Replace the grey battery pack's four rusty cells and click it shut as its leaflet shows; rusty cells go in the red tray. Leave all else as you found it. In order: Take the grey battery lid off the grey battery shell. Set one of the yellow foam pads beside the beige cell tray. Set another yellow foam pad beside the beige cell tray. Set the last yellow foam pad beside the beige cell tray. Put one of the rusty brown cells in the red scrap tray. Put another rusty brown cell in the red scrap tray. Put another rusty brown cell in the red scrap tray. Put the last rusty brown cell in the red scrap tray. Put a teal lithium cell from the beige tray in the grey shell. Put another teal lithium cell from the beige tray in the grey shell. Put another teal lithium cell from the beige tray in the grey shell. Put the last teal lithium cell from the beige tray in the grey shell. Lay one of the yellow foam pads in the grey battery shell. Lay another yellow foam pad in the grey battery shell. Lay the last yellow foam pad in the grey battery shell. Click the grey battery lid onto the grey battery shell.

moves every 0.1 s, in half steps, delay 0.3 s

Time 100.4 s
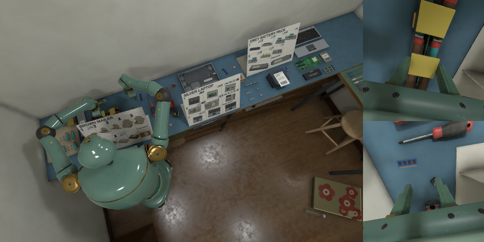C572 R410806392497600497534499406044e471731360 L335824369496600500537502407050e303745311

L429496478e463496464
L432498477
L435498480
L432498481
L428500480
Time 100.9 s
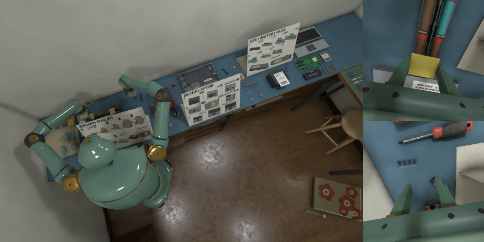C572 R410806392497600497534498406044e471731361 L317824363496600500537502407050e291745300

L429500484
L432498488
L433496484e483502474
L435496480
L432498481
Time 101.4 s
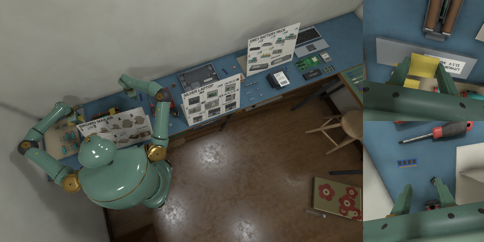C572 R410806392497600497534499406044e471731360 L296823359496600500537501407050e283749291

L431500483
L431500485
L432502486
L439516484
L448530484e494516489
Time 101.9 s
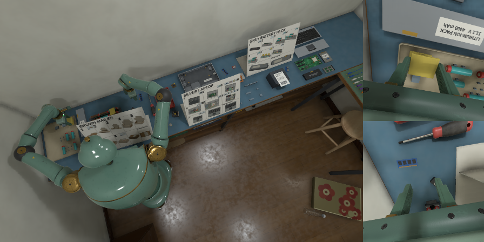C572 R410806392497600497534499406044e471731360 L276823355496600500537501407050e278751284

L462532487
L477524493
L491514496
L498504499
hold
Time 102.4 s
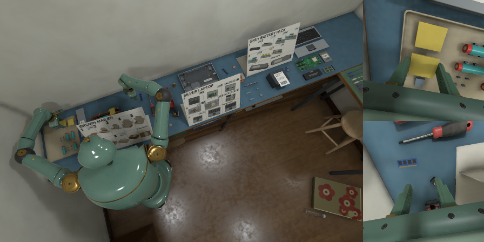C572 R410806392497600497534499406044e471731360 L266830352496600500537501407050e276756283

hold
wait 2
L501502496
L502506494
L502508494
L502508494
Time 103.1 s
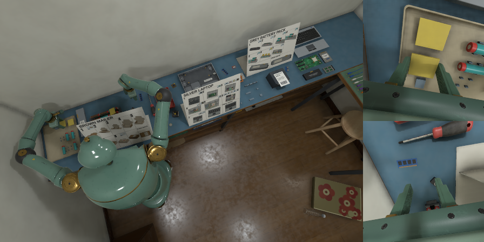C572 R410806392497600497534499406044e471731360 L265831352496600500537501407050e276756282

L504508495
L504508495502500501514
L501504496502500501511
hold
hold
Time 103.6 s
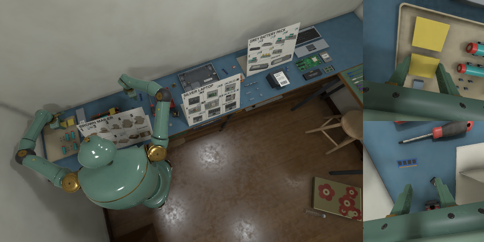C572 R410806392497600497534499406044e471731360 L266833351496600500537502407050e275757281

hold
hold
L501482498
L504464500
L524454505
L545452512
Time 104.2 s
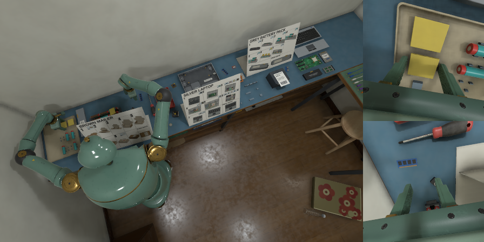C572 R410806392497600497534499406044e471731360 L266833351495600501537502407061e275757281

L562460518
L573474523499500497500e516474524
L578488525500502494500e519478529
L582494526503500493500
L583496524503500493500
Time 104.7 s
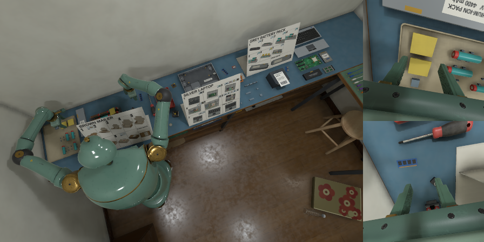C572 R410806392497600497534499406044e471731360 L277822354496600501537502407061e277750283

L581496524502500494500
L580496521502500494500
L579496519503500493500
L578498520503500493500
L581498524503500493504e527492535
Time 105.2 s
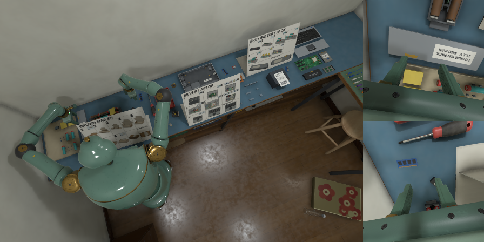C572 R410806392497600497534499406044e471731360 L300821360501600503537502407061e283748291

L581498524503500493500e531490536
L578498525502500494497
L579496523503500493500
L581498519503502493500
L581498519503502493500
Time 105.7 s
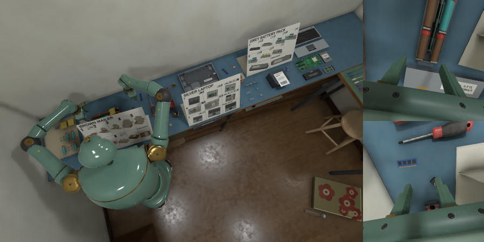C572 R410806392497600497534499406044e471731360 L322821366507600505537502407065e291746301

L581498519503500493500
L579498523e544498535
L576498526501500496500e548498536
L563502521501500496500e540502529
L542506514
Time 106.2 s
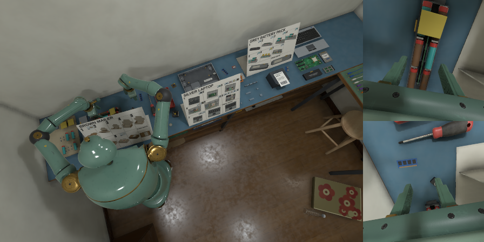C572 R410806392497600497534499406044e471731360 L344821372513599506537501407062e301747310

L521500506503500499500
hold
hold
hold
L500506500
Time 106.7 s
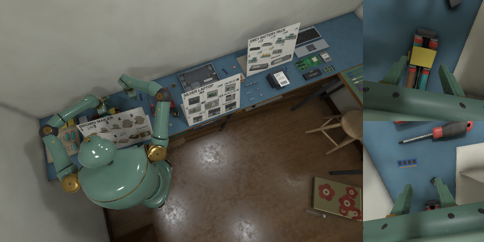C572 R410806392497600497534499406044e471731360 L357821376515599507537501407062e308747315

L502512501
L504518501
L506522502500500500497
L507524503500500500507
L507522503
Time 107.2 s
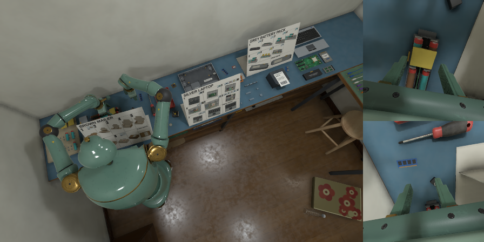C572 R410806392497600497534499406044e471731360 L357823376515599507537501407062e308749315

L506516500
L504512500
hold
L500502500502500501503
hold
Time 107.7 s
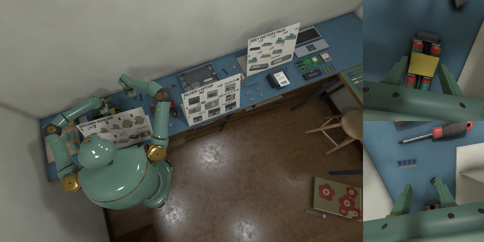C572 R410806392497600497534499406044e471731360 L358829377515599507537501407059e310753317

L499498497500500500496
hold
hold
L500498500500500500496
hold
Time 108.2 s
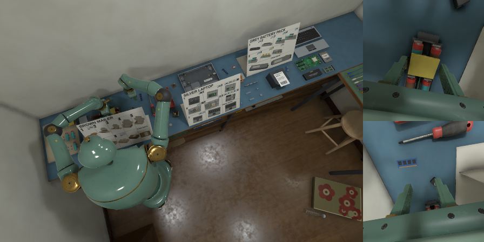C572 R410806392497600497534499406044e471731360 L358830377515599508537502407058e310753317

L503500499500500500496
hold
L501498498500500500496
hold
hold
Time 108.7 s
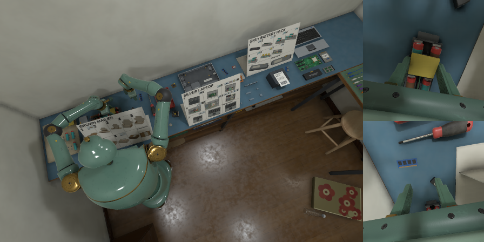C572 R410806392497600497534499406044e471731360 L358830377515599508537502407051e310753317

hold
hold
L494488498
L485474494
L463466485
L441466476e456476465
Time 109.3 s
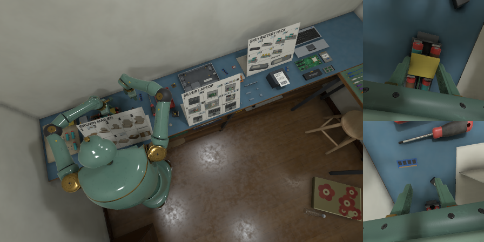C572 R410806392497600497534499406044e471731360 L358830377515599507537501407050e309752317

L427476473499500502500e453480462
L422488473497500503500e457490463
L420496474496500505500
L419500476498500506500
L420504474498500506500
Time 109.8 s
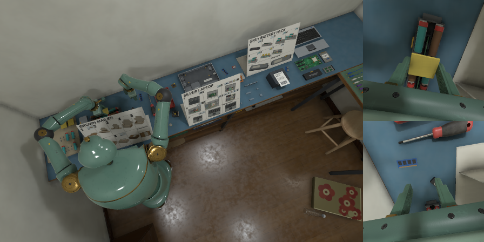C572 R410806392497600497534499406044e471731360 L344822372514599508537502407050e298747308

L422504475498500506500
L423502476498500506500
L424502474498500506500e475498466
L427500473498500506500
L427500473498500506500
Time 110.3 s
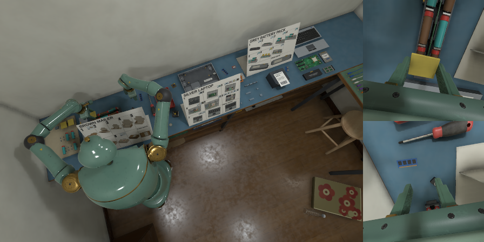C572 R410806392497600497534499406044e471731360 L321823366510599506537502407050e287749298

L424502474498500506500
L422500475498500506500
L424500474498500506500
L424502474498500506500
L423504476498500506500e487502478
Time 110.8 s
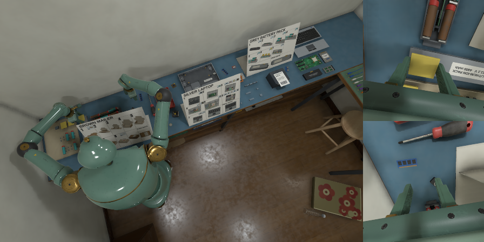C572 R410806392497600497534499406044e471731360 L298823359505600504536502407050e280750288

L423502478498500506500
L422500480498498506500
L422500480498500506500
L421500477497500507500
L423502476
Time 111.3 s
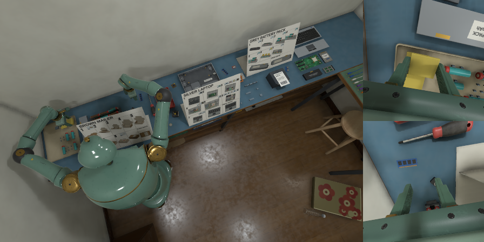C572 R410806392497600497534499406044e471731360 L278824354501600502536502407050e276752281

L432512477500500504500
L440524478500500504500
L455528482e496512499
L474526490
L487514495
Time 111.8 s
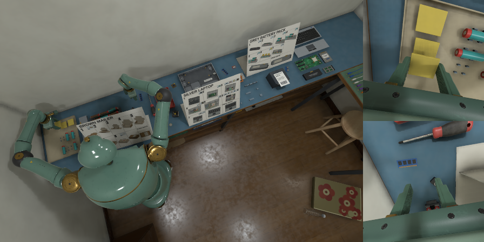C572 R410806392497600497534499406044e471731360 L256827348496600500536502407050e274757278

hold
hold
hold
hold
hold
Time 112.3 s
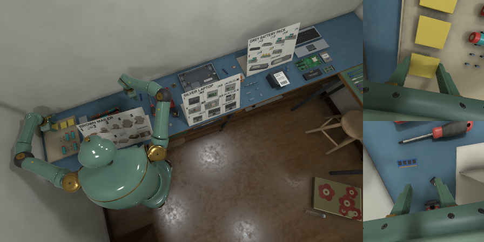C572 R410806392497600497534499406044e471731360 L252831346496600501537502407050e274758278

L503504499
L503508499
L502510501
L502510501
L503510499
L503508497500500500515
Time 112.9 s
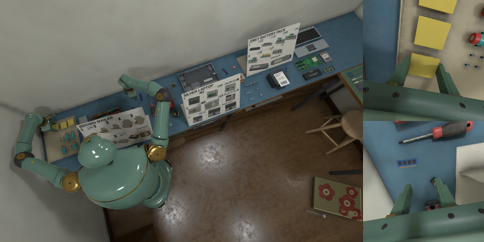C572 R410806392497600497534499406044e471731360 L252832346496600500537502407050e274759278

L501504496500500500511
hold
hold
hold
hold
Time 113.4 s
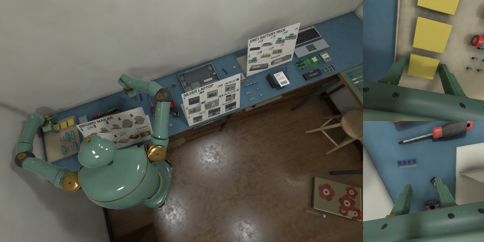C572 R410806392497600497534499406044e471731360 L253834346496600500537502407061e273760278

hold
L500482500
L501462503
L518444509
L538434517
L554436526
L565446532e516464524
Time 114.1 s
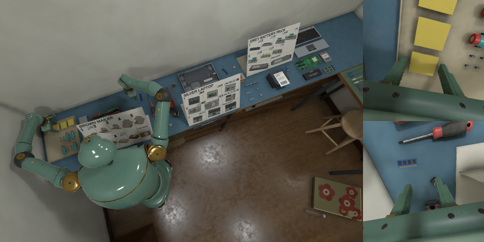C572 R410806392497600497534499406044e471731360 L254827347496600501537502407061e274756277

L569458532e519466529
L574468532e517480528
L574474530e515490527
L574476530e517490528
L576474530500500500500
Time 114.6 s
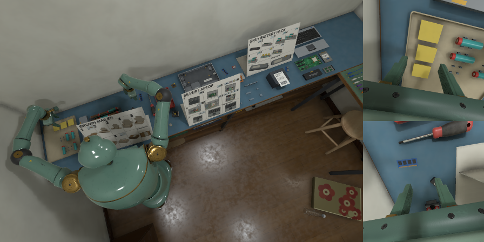C572 R410806392497600497534499406044e471731360 L270814354495600501537502407061e278748283

L577474533
L577472535
L574472536
L574470536
L576470537e543476543
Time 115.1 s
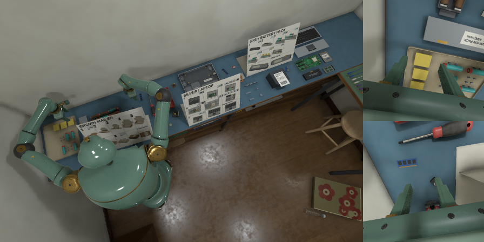C572 R410806392497600497534499406044e471731360 L291807363495600500537502407061e284744292

L577468535e548474541
L574468530e548476536
L558476523e538484528
L539486516e524496520
L520490508e513496510
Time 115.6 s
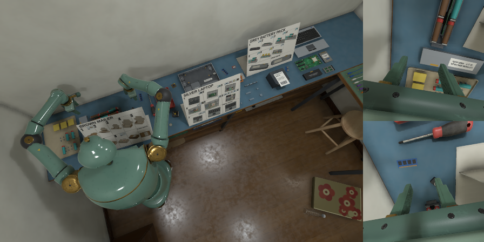C572 R410806392497600497534499406044e471731360 L312799373495600500537502407061e297737303

Le507500505
hold
hold
hold
hold
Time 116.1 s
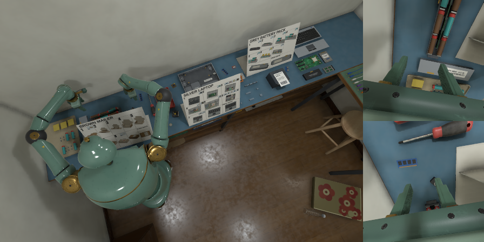C572 R410806392497600497534499406044e471731360 L320796376495600500537502407061e301736306

B500508499
B500522498
B500536498
B501546498
B501550496
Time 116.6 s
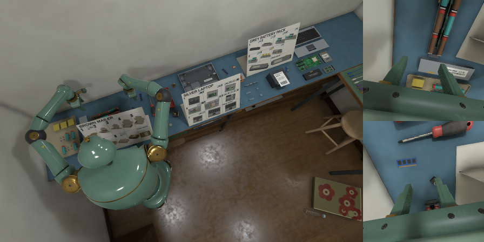C572 R405806390496600497534499406044e467731359 L315796374495600500536502407061e297736305

B500549496
B500543497
B501533498
B501519499
hold
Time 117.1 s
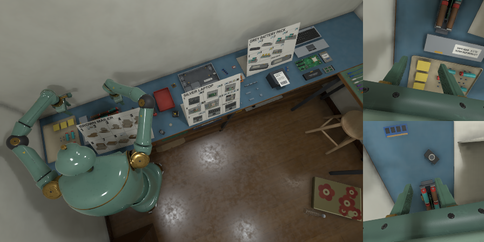C572 R384806382497600497533499406044e444731349 L293796367495600500535502406061e273736297

hold
hold
hold
hold
hold
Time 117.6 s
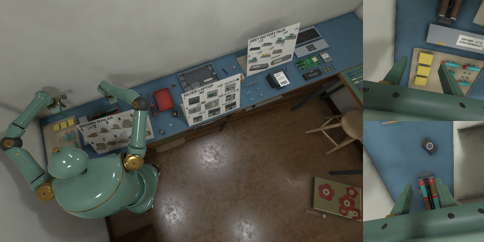C572 R380806381497600497532499405044e440731348 L289796366495600500535502406061e269736296

hold
hold
hold
R496508494500500500497
R491518490500500500493
R486526486
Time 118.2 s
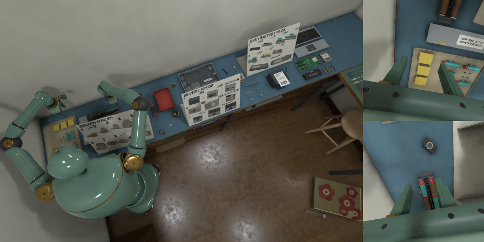C572 R380806381497600497533499405044e440731348 L289796366495600500535502406061e269736296

R481532482500500500495
R478536479
R478536479502498501495
R477536481
R477538481499500502497
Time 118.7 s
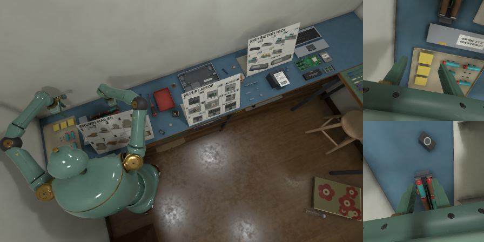C572 R375814377497600497532498405032e437734350 L289796366495600500535502406061e269736296

R480540484499500502500
R485538490
R489530494
R493522495
R497512497
